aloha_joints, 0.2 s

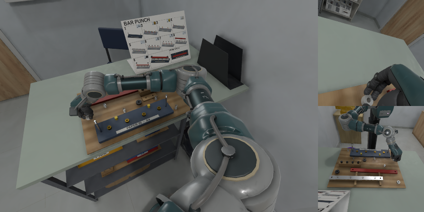R joints 65 50 -72 103 57 -58 30, 586 -125 847, 1 0 -100, 91 42 1, 13, tips 15 34 124, 24 62 125, 5 61 124, -10 42 56, -22 42 51. Torso joints 630. Base. Camera 105 -62 1348, 43 -48 -76, -75 -67 0
[1.139, 0.874, -1.260, 1.796, 0.988, -1.020, 0.520, 0.13, 0.015, 0.034, 0.124, 0.024, 0.062, 0.125, 0.005, 0.061, 0.124, -0.010, 0.042, 0.056, -0.022, 0.042, 0.051, 0.630, 0.000, 0.000, 0.000]

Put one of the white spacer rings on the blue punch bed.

[1.170, 0.884, -1.242, 1.822, 1.019, -1.063, 0.520, 0.00, 0.016, 0.050, 0.118, 0.023, 0.053, 0.122, 0.005, 0.054, 0.121, -0.011, 0.043, 0.055, -0.022, 0.042, 0.051, 0.630, 0.000, 0.000, 0.000]
